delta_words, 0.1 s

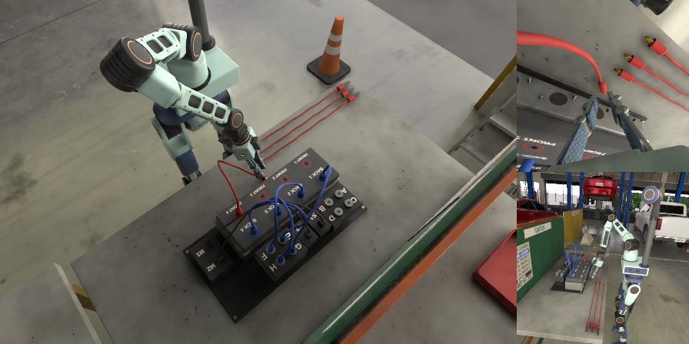R -5 1087 634, 33 94 -10, 10 7 99, 26. Base. Camera 1161, -1 87 50, 100 1 0

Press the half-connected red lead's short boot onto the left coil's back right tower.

R away 1 tipaway 0 B500500500
